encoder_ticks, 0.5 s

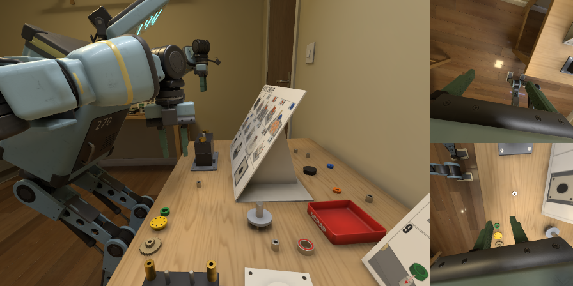R joints 122 63 -77 122 -85 100 -41, 439 -290 126, 1 0 -100, 98 17 1, 37. L joints 136 66 -73 109 105 -115 47, 448 363 248, 0 0 -100, 0 -100 0, 110. Torso joints 304. Base. Camera 570 -757 297, -6 95 -30, 100 5 -5
3432,2765,1171,3437,1080,3183,1586,37,3592,2798,1219,3284,3241,744,2580,110,304,0,0,2048

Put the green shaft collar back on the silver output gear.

3369,2911,1140,3453,1024,3110,1562,37,3588,2799,1217,3285,3238,747,2579,110,307,0,0,2048
